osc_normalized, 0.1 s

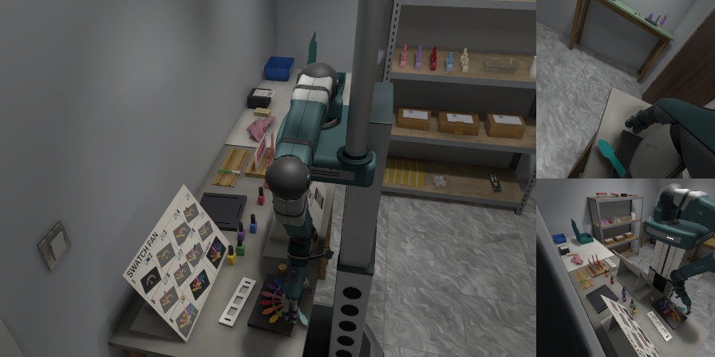R 48 272 73, -20 -3 -98, 31 95 -9, 96, tips 15 -12 123, 21 105 125, 4 106 125. Base. Camera -74 1110 1193, 20 -77 -60, -97 -23 -3

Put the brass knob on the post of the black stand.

[-0.010, 0.010, 0.003, -0.105, -0.073, 0.196, -1.00, 0.000, 0.000, 0.000, 0.000, 0.000, 0.000, 0.000, 0.000, 0.000, 0.000, 0.000, 0.000]
